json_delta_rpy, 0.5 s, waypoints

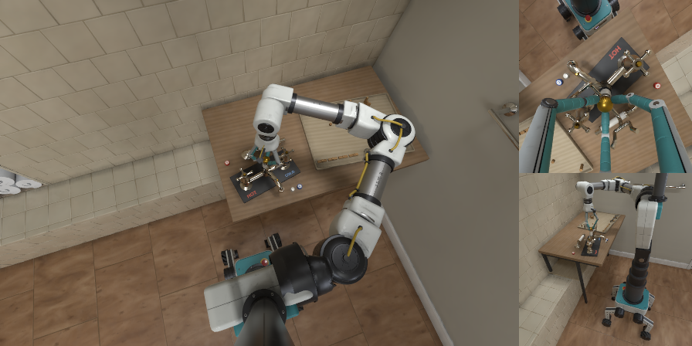R 451 -164 945, 0 0 -100, 90 43 0, 24, tips 0 -19 198, 15 9 198, -16 9 199. Base. Camera 85 -25 1815, 34 -10 -93, -30 -95 0

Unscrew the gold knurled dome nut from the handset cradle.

{"arm": {"position": {"x": -0.2, "y": -0.1, "z": 1.1}, "rotation": {"roll": -0.3, "pitch": 0.3, "yaw": 20.3}, "grip": 0.17, "thumb": {"thumb_x": 0.0, "thumb_y": -2.1, "thumb_z": 0.2}, "index": {"index_x": 2.6, "index_y": 1.1, "index_z": 0.5}, "middle": {"middle_x": -2.3, "middle_y": 1.3, "middle_z": 0.5}}}
